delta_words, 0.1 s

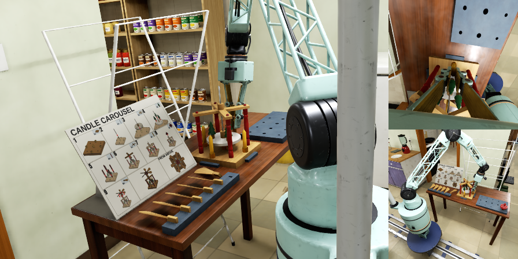R 109 476 1488, -12 98 -17, 83 0 -55, 12. Base. Camera 579, -3 31 95, 99 11 0

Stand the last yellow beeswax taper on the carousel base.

R down 3 tipaway 0 close 12 B500500500
